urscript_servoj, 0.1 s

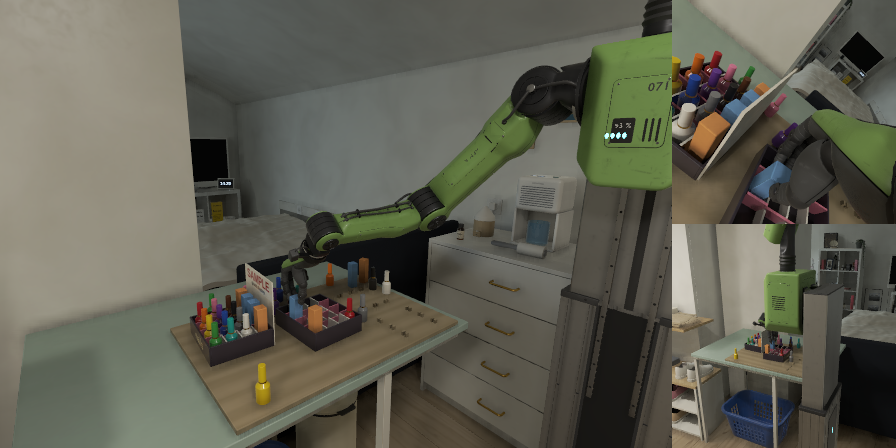R joints 10 40 76 -86 81, 427 -560 929, -5 -4 -100, 2 -100 4, 22, tips 15 28 125, 24 65 126, 6 65 125, -10 43 56. Torso joints 858. Base. Camera 880 171 1310, -61 -76 -22, -78 62 0
servoj([0.1712, 0.6931, 1.3286, -1.4934, 1.4131])
rq_move(198)
set_thumb([0.015, 0.028, 0.125])
set_index([0.024, 0.065, 0.126])
set_middle([0.006, 0.065, 0.125])
set_ring([-0.010, 0.043, 0.056])
set_torso([0.858])
set_base([0.000, 0.000, 0.0000])

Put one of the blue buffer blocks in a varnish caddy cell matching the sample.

servoj([0.1724, 0.6911, 1.3254, -1.4921, 1.4121])
rq_move(187)
set_thumb([0.015, 0.027, 0.125])
set_index([0.024, 0.068, 0.126])
set_middle([0.006, 0.068, 0.125])
set_base([0.000, 0.000, -0.0002])
